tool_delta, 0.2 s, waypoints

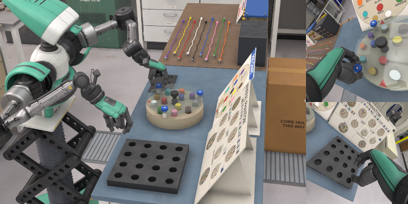R -165 860 1255, 0 100 0, 98 0 -19, 31, tips 15 24 124, 23 70 125, 6 70 125, -10 40 66, -22 39 59. L -24 945 1710, -1 100 -1, -92 -1 -38, 24, tips 15 -28 124, 24 -66 125, 6 -67 126, -10 -40 66, -22 -39 59. Base. Camera 1039, -3 52 86, 100 5 0

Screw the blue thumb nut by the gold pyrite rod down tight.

R502499499500500500499t500500500i500500500m500500500r500500500l500500500 L497500499500498557485t500499500i500499500m500500499r500500500l500500500 B500500500
